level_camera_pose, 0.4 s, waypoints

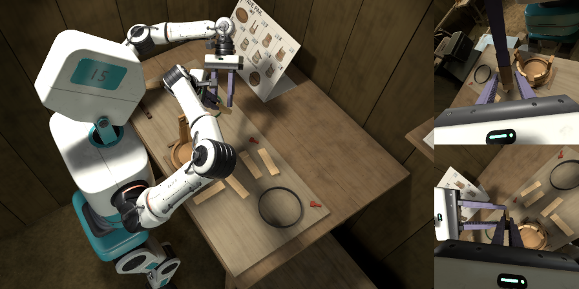R -4 987 824, 42 84 34, -19 45 -87, 11. L 20 1019 857, -4 71 -71, -89 29 34, 48. Base. Camera 1299, 0 83 56, 100 0 0
R499747456542584534481545413011 L505755464496571429411529534048 B500500500

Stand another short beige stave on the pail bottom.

R499749457538587531475542413000 L500754473496575434404516523048
